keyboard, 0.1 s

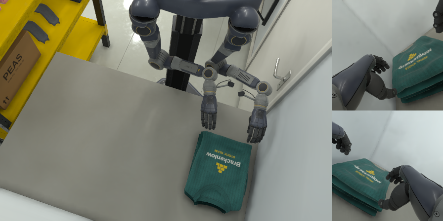R 308 1256 491, 12 83 -55, -16 -53 -83, 60, tips 15 9 124, 21 84 125, 4 84 126, -12 85 122, -27 86 109. L 487 1255 429, -8 85 -53, 23 53 82, 60, tips 15 -10 124, 21 -85 125, 4 -85 125, -12 -85 121, -28 -87 109. Base. Camera 1409, 6 91 40, 100 -6 0

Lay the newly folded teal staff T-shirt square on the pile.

R> a4 r6 i1 z19 thumb 0 -8 0 index 0 9 0 middle 0 9 0 ring 0 9 0 little 0 7 -3 L> a1 r3 z20 thumb 0 8 0 index 0 -8 0 middle 0 -8 0 ring 0 -9 0 little 0 -7 -2
